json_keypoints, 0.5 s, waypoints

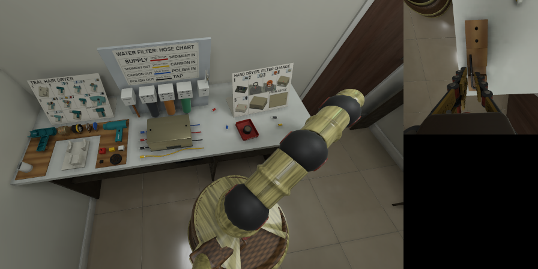R 154 -772 54, 0 0 -100, 92 -38 0, 16. Head -32 59. Camera 31 143 994, 44 -27 -86, -52 -85 0
{"arm": {"points": [154.1, -771.3, 174.1, 137.4, -764.8, 54.1, 170.7, -778.6, 54.1]}, "head": [-0.551, 1.028]}

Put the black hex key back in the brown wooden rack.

{"arm": {"points": [135.8, -763.9, 235.5, 108.4, -752.7, 115.5, 163.2, -775.4, 115.5]}}
